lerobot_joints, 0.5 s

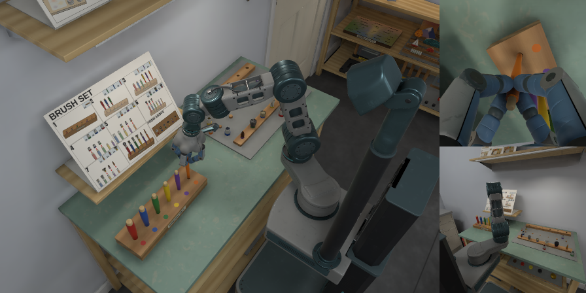R joints 31 -76 11 104 8 57 -73, 506 172 161, 16 5 -99, -35 94 -1, 9, tips 0 -12 157, 14 0 157, 0 16 156, -14 0 156. Torso joints 592. Base. Camera -86 751 1184, 39 -52 -76, -80 -60 0
{"j1.pos": 31.4, "j2.pos": -76.0, "j3.pos": 10.8, "j4.pos": 103.6, "j5.pos": 7.7, "j6.pos": 56.8, "j7.pos": -72.9, "grip.pos": 6, "thumb_x.pos": 0.0, "thumb_y.pos": -12.3, "thumb_z.pos": 156.6, "index_x.pos": 13.8, "index_y.pos": 0.0, "index_z.pos": 156.5, "middle_x.pos": 0.0, "middle_y.pos": 15.5, "middle_z.pos": 156.5, "ring_x.pos": -14.4, "ring_y.pos": 0.0, "ring_z.pos": 156.2, "t1.pos": 592.0, "forward.pos": 0.0, "left.pos": 0.0, "turn_left.pos": 0.0}

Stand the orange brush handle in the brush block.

{"j1.pos": 31.5, "j2.pos": -76.2, "j3.pos": 11.3, "j4.pos": 104.5, "j5.pos": 7.4, "j6.pos": 55.4, "j7.pos": -72.5, "grip.pos": 0, "thumb_x.pos": 0.0, "thumb_y.pos": -1.1, "thumb_z.pos": 150.5, "index_x.pos": -1.4, "index_y.pos": 0.0, "index_z.pos": 148.4, "middle_x.pos": 0.0, "middle_y.pos": -3.5, "middle_z.pos": 145.4, "ring_x.pos": 0.7, "ring_y.pos": 0.0, "ring_z.pos": 148.1, "t1.pos": 592.0, "forward.pos": 0.0, "left.pos": 0.0, "turn_left.pos": 0.0}
